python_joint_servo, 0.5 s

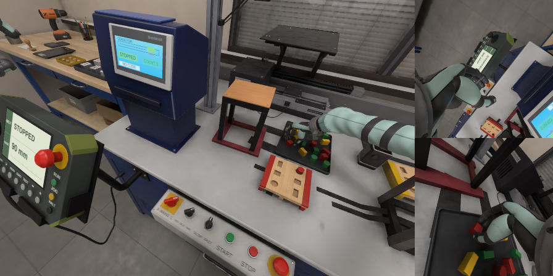R joints 64 86 -67 78 110 -41 6, 595 -477 34, 0 0 -100, 99 16 0, 22, tips 13 22 104, 20 57 105, 6 56 105. L joints 148 79 -98 94 -88 115 -40, 487 201 420, 52 -59 -62, 41 -46 79, 30, tips 13 -18 104, 20 -61 105, 6 -61 105. Torso joints 175. Base. Head -12 32. Camera 194 -19 495, 70 -17 -69, -20 -98 4
right.servo_j([1.122, 1.503, -1.176, 1.370, 1.926, -0.710, 0.111])
right.gripper.move(0.022)
right.move_thumb(0.013, 0.022, 0.104)
right.move_index(0.020, 0.057, 0.105)
right.move_middle(0.006, 0.056, 0.105)
left.servo_j([2.585, 1.387, -1.713, 1.644, -1.544, 2.010, -0.695])
left.gripper.move(0.030)
left.move_thumb(0.013, -0.018, 0.104)
left.move_index(0.020, -0.061, 0.105)
left.move_middle(0.006, -0.061, 0.105)
torso.move(0.175)
base.move(0.000, 0.000, 0.000)
head.move(-0.201, 0.551)

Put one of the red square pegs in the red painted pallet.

right.servo_j([1.112, 1.491, -1.177, 1.361, 1.920, -0.697, 0.103])
right.gripper.move(0.001)
right.move_thumb(0.014, 0.033, 0.102)
right.move_index(0.019, 0.050, 0.104)
right.move_middle(0.005, 0.050, 0.104)
left.move_thumb(0.013, -0.018, 0.105)
